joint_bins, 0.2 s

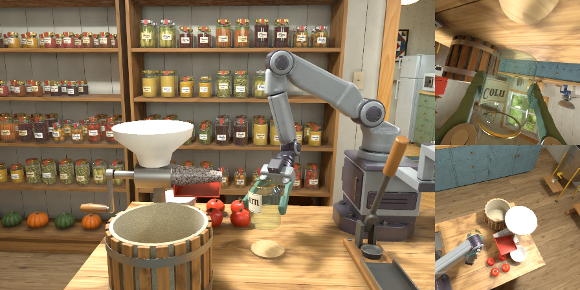R joints -8 57 139 -49 -71 -12, 350 208 143, 38 78 -49, -89 46 4, 81. Camera 419 1051 487, 6 -97 -22, -100 -6 0

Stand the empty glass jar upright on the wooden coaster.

135 140 123 118 127 114 181
